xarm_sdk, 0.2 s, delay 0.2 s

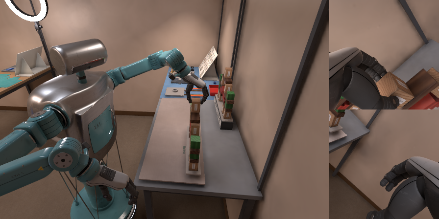R 454 -370 203, 1 0 -100, 98 21 1, 53, tips 15 13 124, 21 81 125, 4 81 125. L 614 112 312, 0 0 -100, -99 -15 0, 35, tips 15 -22 124, 21 -72 125, 4 -73 125. Base. Camera 698 -674 729, -25 82 -51, 96 28 -3
right.set_servo_cartesian([453.7, -370.4, 202.8, 179.6, 0.0, 101.8])
right.set_gripper_position(468)
right.move_thumb(14.5, 13.0, 124.1)
right.move_index(21.1, 80.6, 124.9)
right.move_middle(4.5, 81.0, 125.2)
left.set_servo_cartesian([614.4, 112.4, 311.7, -179.7, 0.2, -81.3])
left.set_gripper_position(310)
left.move_thumb(15.1, -22.5, 124.0)
left.move_index(21.1, -72.3, 125.1)
left.move_middle(4.5, -72.7, 125.3)
base.move(0.0, 0.0, 0.0)

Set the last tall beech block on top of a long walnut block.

right.set_servo_cartesian([453.6, -370.4, 202.8, 179.6, 0.0, 101.8])
right.move_thumb(14.6, 13.5, 124.1)
right.move_index(21.0, 79.9, 124.9)
right.move_middle(4.5, 80.2, 125.2)
left.set_servo_cartesian([613.7, 112.0, 304.5, -179.8, 0.1, -81.3])
left.set_gripper_position(265)
left.move_thumb(14.1, -22.5, 124.0)
left.move_index(21.1, -71.3, 125.1)
left.move_middle(4.5, -71.7, 125.3)
base.move(0.0, 0.1, 0.0)
